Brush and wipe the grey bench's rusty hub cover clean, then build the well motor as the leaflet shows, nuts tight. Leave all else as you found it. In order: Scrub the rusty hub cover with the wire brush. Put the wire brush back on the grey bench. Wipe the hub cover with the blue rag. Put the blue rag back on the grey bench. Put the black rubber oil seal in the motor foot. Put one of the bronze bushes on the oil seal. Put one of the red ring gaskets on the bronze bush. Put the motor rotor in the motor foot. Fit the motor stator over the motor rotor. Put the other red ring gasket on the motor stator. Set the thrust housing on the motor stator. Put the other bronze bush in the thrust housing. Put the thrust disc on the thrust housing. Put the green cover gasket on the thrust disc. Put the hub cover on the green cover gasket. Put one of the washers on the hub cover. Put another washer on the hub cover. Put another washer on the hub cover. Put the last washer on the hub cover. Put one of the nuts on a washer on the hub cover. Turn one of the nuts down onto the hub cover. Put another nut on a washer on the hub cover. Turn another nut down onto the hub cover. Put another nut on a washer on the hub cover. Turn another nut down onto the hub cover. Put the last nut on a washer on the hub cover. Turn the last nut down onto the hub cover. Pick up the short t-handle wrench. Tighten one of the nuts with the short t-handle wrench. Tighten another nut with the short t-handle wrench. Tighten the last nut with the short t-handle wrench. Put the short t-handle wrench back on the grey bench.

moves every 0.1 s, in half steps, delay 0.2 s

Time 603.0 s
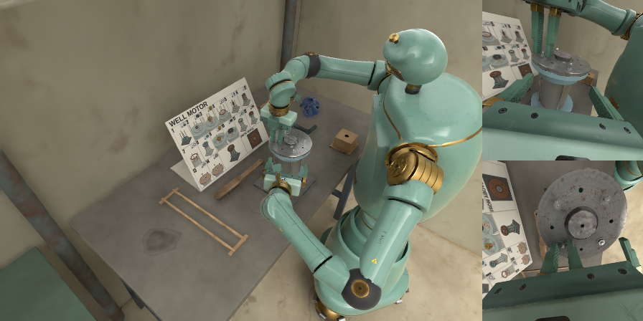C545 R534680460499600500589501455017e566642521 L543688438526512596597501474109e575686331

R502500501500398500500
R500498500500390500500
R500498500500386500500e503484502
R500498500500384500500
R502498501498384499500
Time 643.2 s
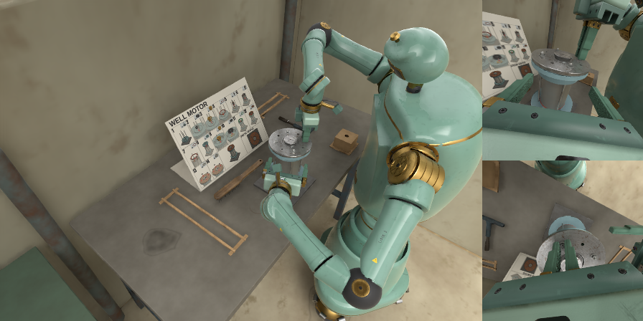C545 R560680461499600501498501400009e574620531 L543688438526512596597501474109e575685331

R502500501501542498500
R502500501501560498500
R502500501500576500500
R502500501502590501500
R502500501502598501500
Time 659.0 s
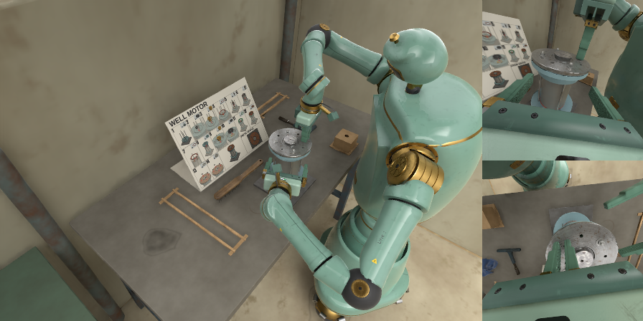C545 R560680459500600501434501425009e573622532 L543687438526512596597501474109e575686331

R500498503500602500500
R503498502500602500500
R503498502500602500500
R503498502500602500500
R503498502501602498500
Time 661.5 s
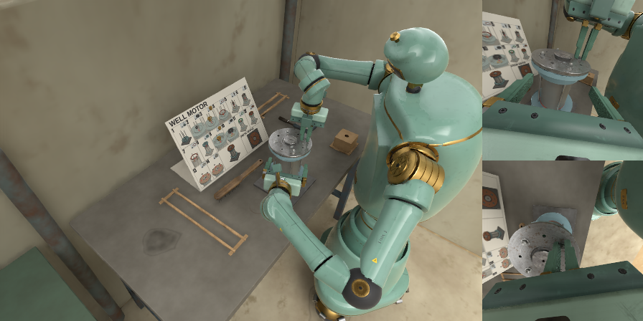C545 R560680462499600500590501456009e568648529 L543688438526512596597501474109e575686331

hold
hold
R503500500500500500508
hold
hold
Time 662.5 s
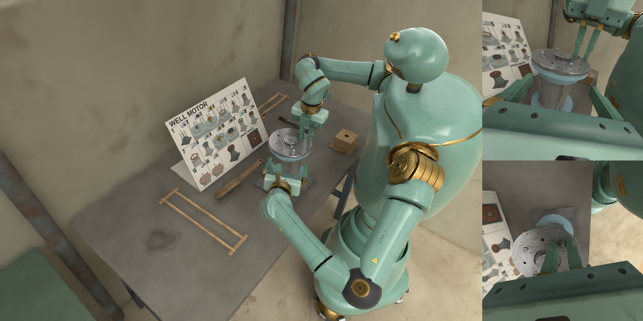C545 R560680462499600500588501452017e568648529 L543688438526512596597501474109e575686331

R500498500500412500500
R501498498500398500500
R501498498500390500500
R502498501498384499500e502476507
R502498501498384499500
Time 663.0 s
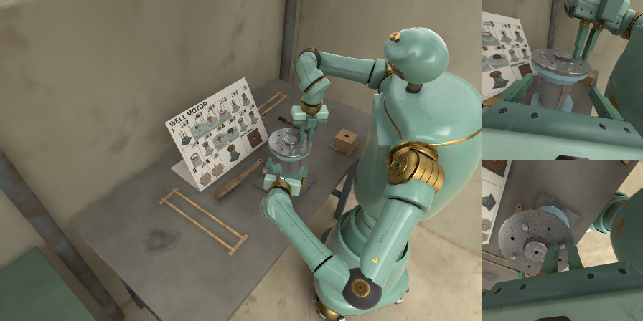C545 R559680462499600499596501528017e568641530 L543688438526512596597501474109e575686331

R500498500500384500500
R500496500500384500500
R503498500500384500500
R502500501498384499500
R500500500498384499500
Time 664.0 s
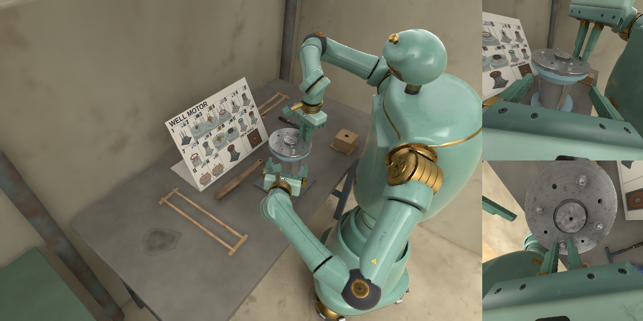C545 R558680460501600501427501569017e571627532 L543687438526512596597501474109e574686331

R503500500498384499500
R502500501500384500500
R500498500500386500500
R502498501500384500500
R502498501500384500500
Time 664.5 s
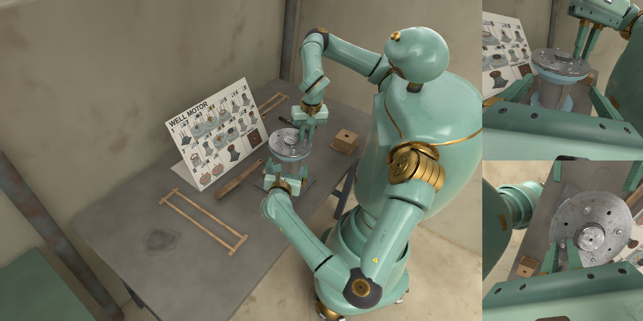C545 R560680459501600501404501472017e573623532 L543688438526512596597501474109e575685331

R500498500500386500500
R501500498500392500500e501496498
R501500498500402500500
R502500501500422500500
R500496500500442500496
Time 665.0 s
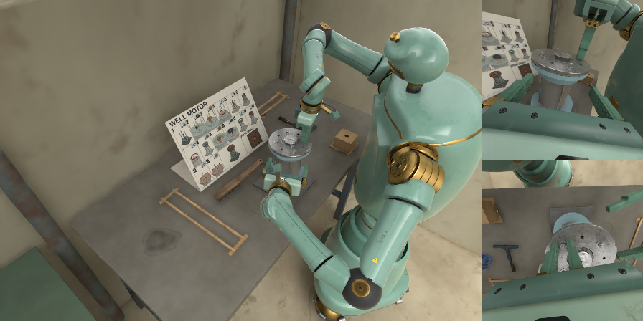C545 R561680460499600501471501404017e574621531 L543688438526512596597501474109e575686331

R503498500500470500500
R500500500500490500496
R500500500
R500500500500500500497
hold
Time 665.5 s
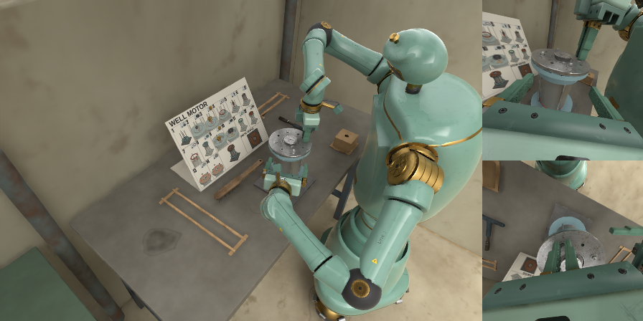C545 R561680461499600501497501400010e574619531 L543687438526512596597501474109e575686331

R500500500500504500500
R500500500500516500500
R500500500500532500500
R500500500500550500500
R500500500500568500500
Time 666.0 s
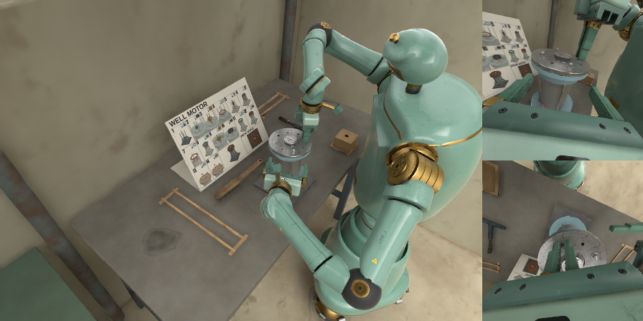C545 R561680460499600501486501401009e574620531 L543687438526512596597501474109e575686331

R502500501500584500500
R500500503500596500500
R500500503500600500500
R500500503500602500500
R500500503500602500500
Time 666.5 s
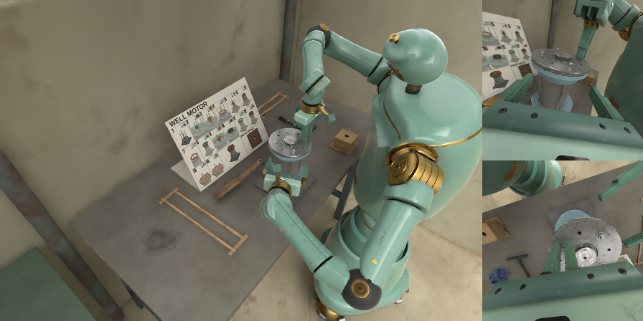C545 R560680459500600501422501438009e573622531 L543687438526512596597501474109e575686331

R502500504502602501500
R502500504503602500500e494518501
R502500504501602498500
R502500504500602500500
R503500502500602500500
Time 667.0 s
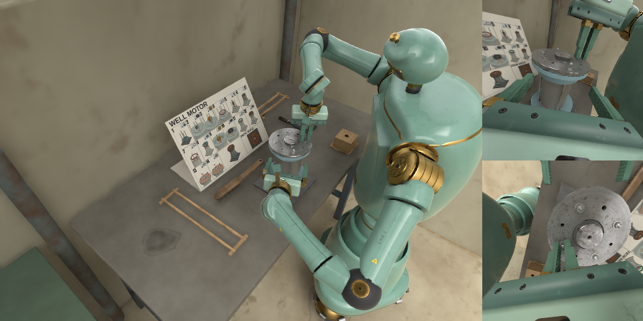C545 R558680459501600501403501525009e572626532 L542687438525512596597501474109e575685331

R505500504501602498500
R505500504501602498500
R505500504501604498500
R505500504501602498500
R506500502501602498500
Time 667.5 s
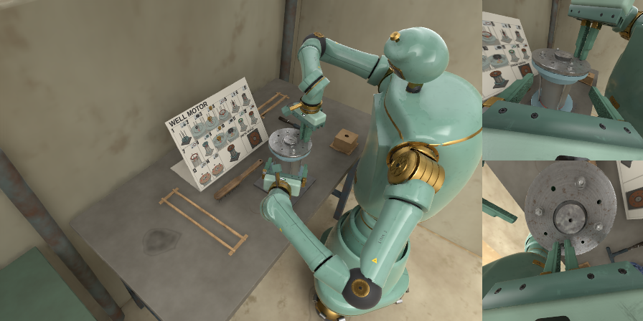C545 R557680460501600499461501592009e571630532 L543688438526512596597501474109e575685331

R506500502501602498500e492526497
R506500502501602498500e492528497
R507500500501600498500e494526495
R506500499500602500500e495524496
R506500499500602500500e495526496
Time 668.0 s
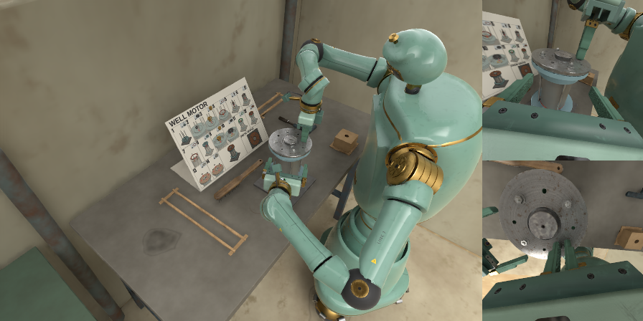C545 R557680461500600499550501586009e569636532 L542687438526512596597501474109e575686331

R506500499501602498500
R506500499501600498500
R504500498498602499500
R504500498498600499500
R504500498500592500500
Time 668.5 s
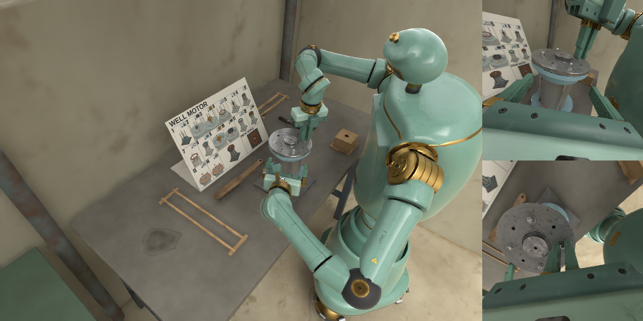C545 R559680462499600500599501512009e568642531 L543688438526512596597501474109e575686331

R504500498500578500500
R502500497498560499500
R501500498498544499500
R501500498500524500500
hold
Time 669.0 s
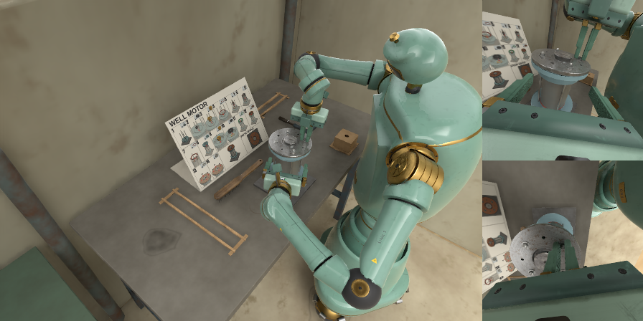C545 R560680462499600500587501451010e568647529 L543688438526512596597501474109e575686331

hold
R503500500498500499507
hold
hold
hold
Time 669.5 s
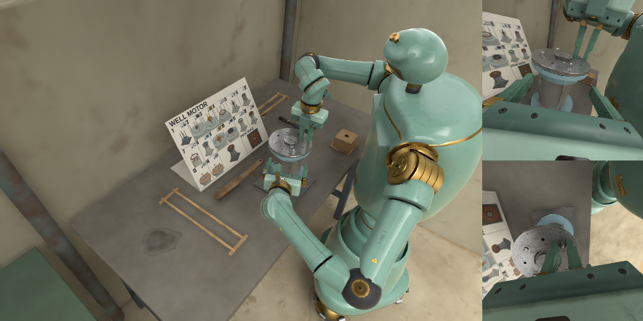C545 R560680462499600500585500447017e568647529 L543688438526512596597501474109e575686331

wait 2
R500492500
R500482500
R502474501500498500500
R504470505500494500500
R505476516500478500500
R510484530500458500519
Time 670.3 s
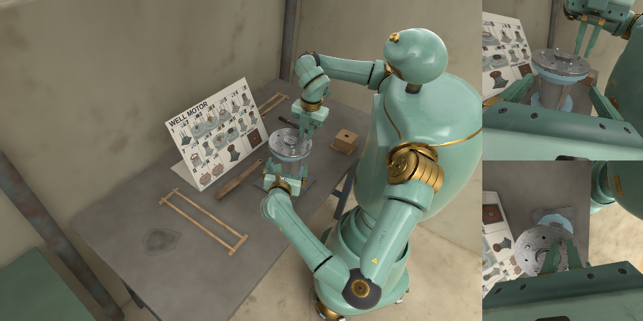C545 R560677462499600500586500448017e568644529 L543687438526512596597501474109e575686331

R512490541500442500500e518488540
R513494547500436500500e520490547
R515496548500432500500
R513498549500430500500
R513496549500430500500
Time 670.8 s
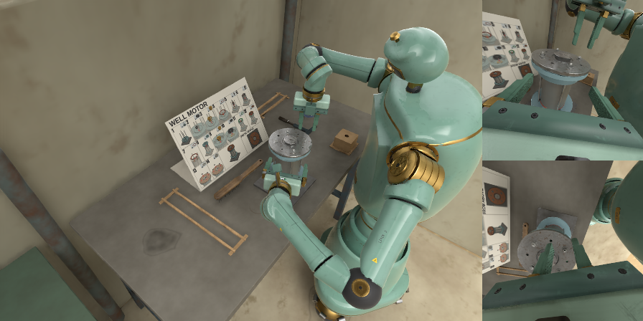C545 R562673472499600499599501490036e572640540 L543688438526512596597501474109e575686331

R516498549500432500500
R515496548500432500500
R515496548500432500500
R515498548500432500500
R516500549502430501500
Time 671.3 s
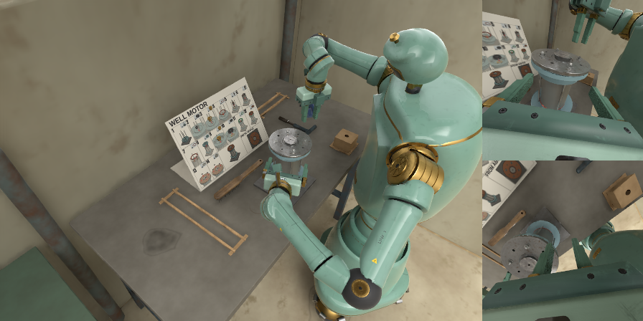C545 R564673484500600498586501550036e581636553 L543687438526512596597501474109e575686331

R514504552502430501500
R510510554501432498500
R506520556501432498500
R505530558500430500500
R506536559500430500500
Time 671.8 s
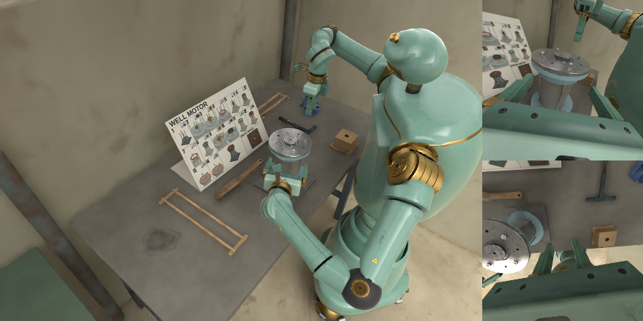C545 R567674497501600499541501591036e593634564 L543687438526512596597501474109e575686331

R505536561500432500500
R504534560500432500500
R504532560500432500500
R505532561502430501500
R505534561502430501500
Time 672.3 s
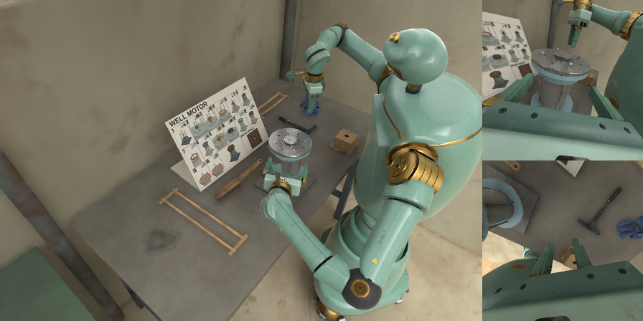C545 R568684511502600499479501598036e608637574 L543687438526512596597501474109e575686331

R505534561500430500500
R504534560500432500500
R503534557500430500500
R501534553500430500500
R500536544500430500500
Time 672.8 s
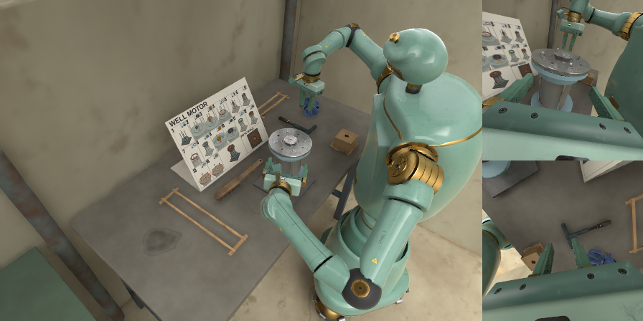C545 R569693526502600500426501567036e622641580 L543687438526512596597501474109e575686331

R501538533502432501500
R501540526502432501500
R499538522500430500500
R497538520500430500500
R499540522500430500500
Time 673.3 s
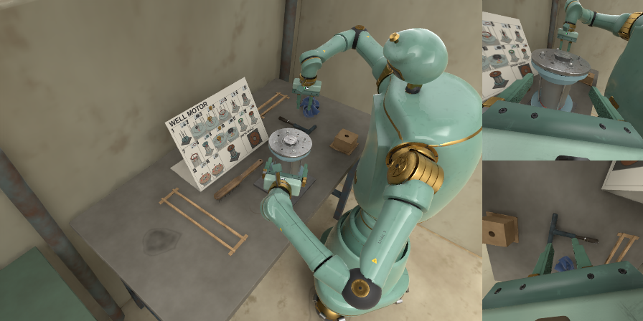C545 R570703536501600501401501511036e627644582 L543687438526512596597501474109e575686331

R499538522500432500500
R499538522500432500500
R499540522500432500500
R499540522499434502500e504502501
R499538519499446502500
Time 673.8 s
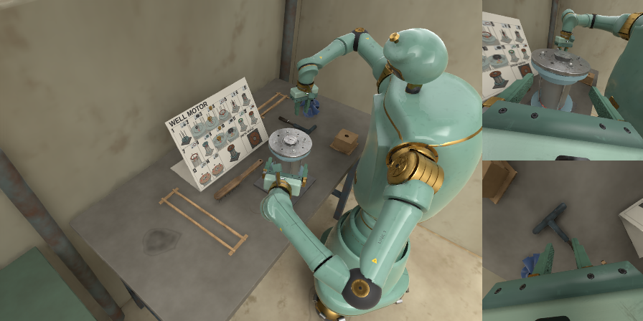C545 R571714542501600501413502450036e629647582 L543687438526512596597501474109e575686331

R495538514502464501500
R493538510502482501500
R492536507500494500500
R496528505
R499520502
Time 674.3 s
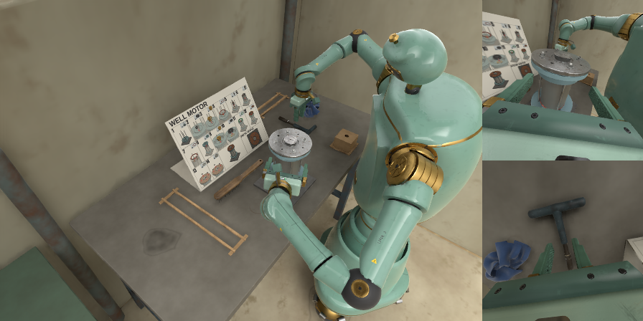C545 R570724546500600501436501423036e627648582 L543687438525512596597501474109e574686331

R500510500
hold
R500502500
hold
hold
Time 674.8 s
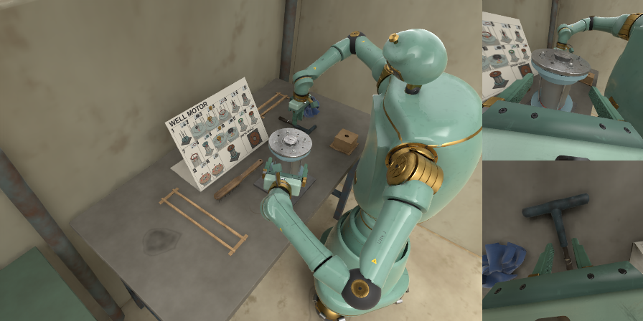C545 R569728546500600501436501423036e627649582 L543687438526512596597501474109e574686331

R501498498
hold
R501506498
R503516500500502500500
R503522500
R501524498
R501522498
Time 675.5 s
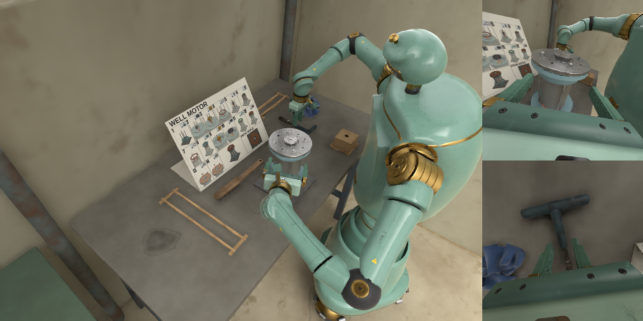C545 R569730546500600501435501424036e626650582 L543688438526512596597501474109e574686331

R501518498
R503512500
R500508500
R500504500
hold
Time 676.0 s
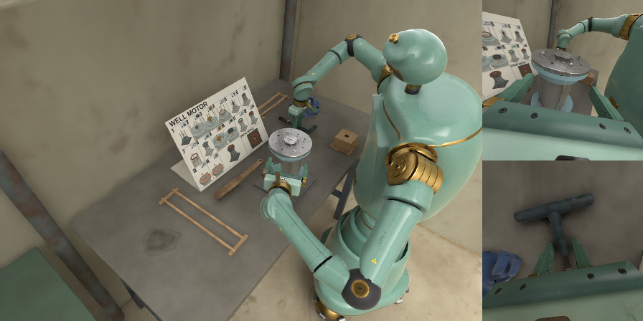C545 R570735546500600501435501424036e625652581 L543687438526512596597501474109e574686331

hold
R502498501500500500464
hold
hold
hold
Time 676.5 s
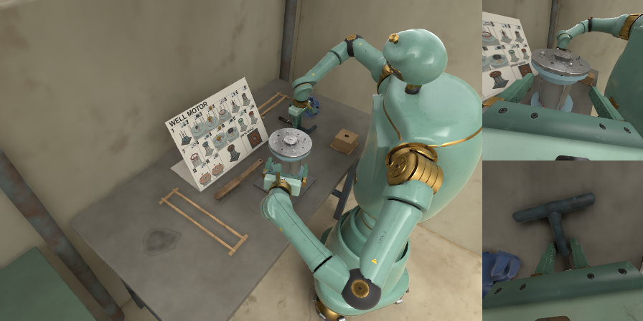C545 R570736546500600501435501424017e625652581 L543687438526512596597501474109e574686331

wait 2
R501498498 L500498500
R501492498e501496498 L501492498e500492503
R501484498e504490498 L501484498e503484502
R500476500e505482496 L503478500e503476502
R500472500e505478496 L503472500e502472504
R500464500e505470496 L500464500e503466502
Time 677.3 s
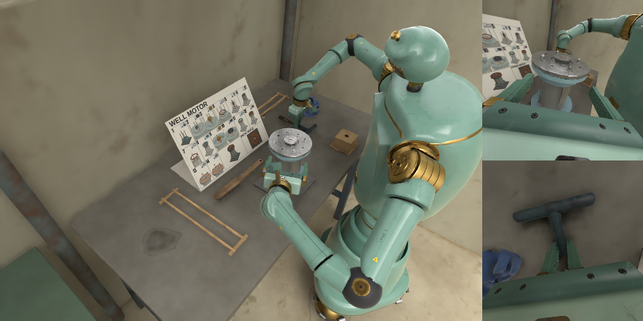C545 R570733546500600501435501424017e625650581 L543685438526512596597501474109e575683331

R503456500e508464496 L501458498e503460502
R501450498e508460496 L503454500e503456502
R501446498502500501500e508456496 L503448500e500452503
R500450500e508458496 L500450500e502454504
R500450500e508456496 L501450498e502454504
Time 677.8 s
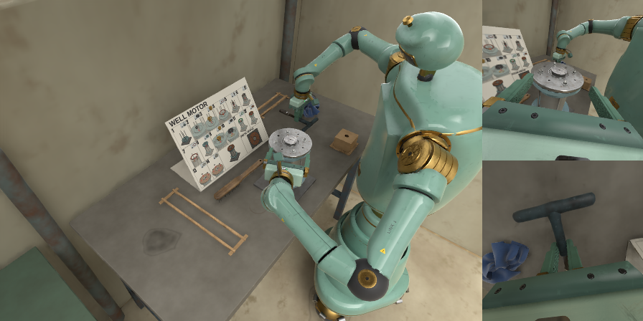C545 R570722546500600502435501424017e627641580 L543673438526512596597501474109e576672332

R501454498e505458496 L501456498e503456502
R501458498e504460495 L501460498e503460502
R500460500e505462496 L500460500e504460505
R500456500e505458496 L500458500e504458505
R502454501e505456496 L502456501e502456504
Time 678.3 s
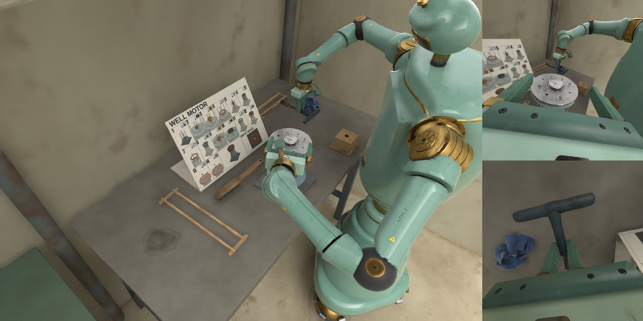C545 R570710546500600502435501424017e628630579 L543662438526512596597501474109e577661333

R502456501e505458496 L503458500e502458504
R500456500e505458496 L501456498e503456502
R501456498e502458497 L501458498e503458502
R501456498e502458497 L500458500e502458504
R501458498e502460497 L500460500e502458504
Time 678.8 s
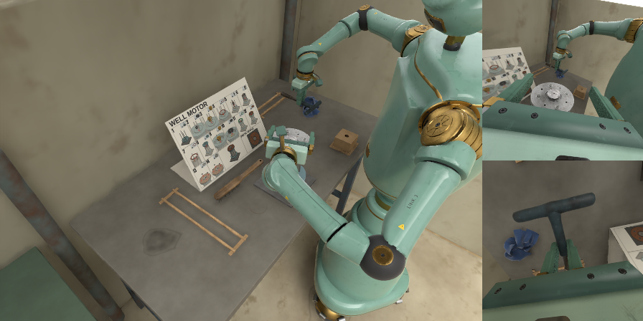C545 R570699546500600502435501424017e629619578 L543651438526512596597501474109e577650333

R500454500e502458497 L500454500e502456504
R500454500e502458497 L500456500e502456504
R501456498e502458497 L501458498e502456504
R501454498e502456497 L503456500e503456502
R500454500e502456497 L503454500e500456503
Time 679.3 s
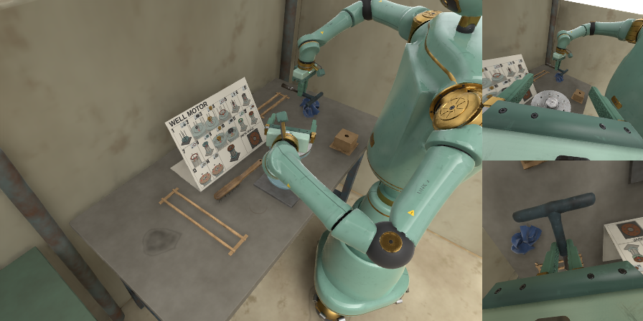C545 R570688546500600502435501424017e629609577 L543640438526512596597501474109e578639334

R502456501e502458497 L500456500e500456503
R503456500498500499500e502458497 L500456500e500456503
R501454498e501456498 L500456500e500456503
R501458498e501458498 L501458498e500458503
R500460500e501460498 L501460498e500460503
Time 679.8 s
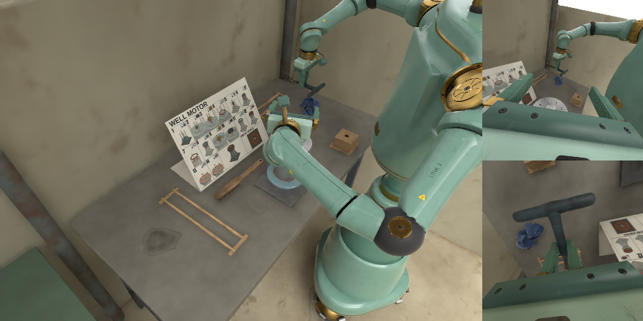C545 R570676546500600501435501424017e630597576 L543628438526512596597501474109e579627335

R500458500e501460498 L500460500e500460503
R500460500e501462498 L500462500e500460503
R500456500e501460498 L500458500e500458503
R500454500e501458498 L501456498e502456501
R501454498e501458498 L503456500e502456501
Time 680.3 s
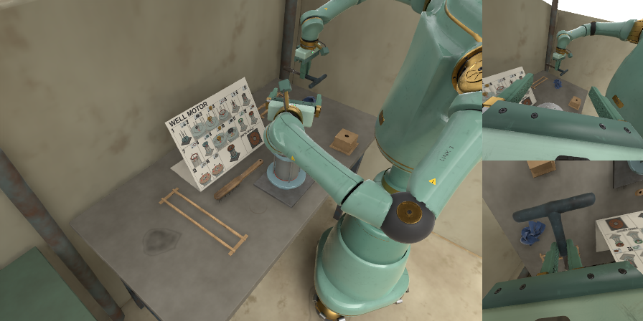C545 R570666546500600501435501424017e630587575 L543618438526512596597501474109e579617335

R503454500e501456498 L503456500e500456503
R502454501e501456498 L500454500e499456502
R500456500e501458498 L500456500e499458502
R501458498e501462498 L500460500e499458502
R501458498e501460498 L501460498e500458503
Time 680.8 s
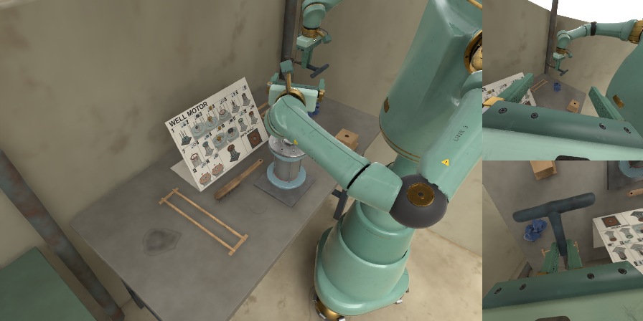C545 R570655546500600501435501424017e630576575 L543606438526512596597501474109e579605335

R502454501e501456498 L501454498e502456501
R500452500e500456500 L503452500e499454502
R501456498e500458500 L502458501e499456502
R501462498e500462500 L500464500e500460503
R500468500e498464499 L501468498e502462504
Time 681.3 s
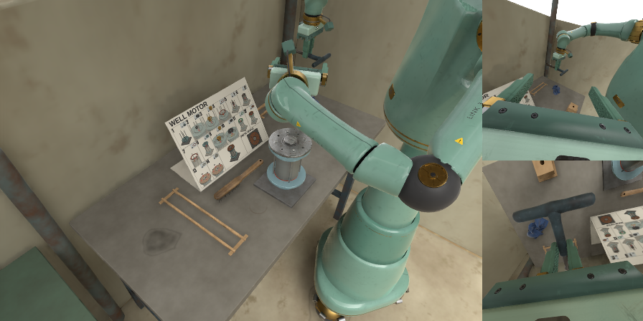C545 R570644546500600501435501424017e631565575 L543595438526512596597501474109e579594336

R500474500e498474499 L501476498e502472501
R501482498e500484500 L501484498e500482500
R503490500 L500492500
hold
hold
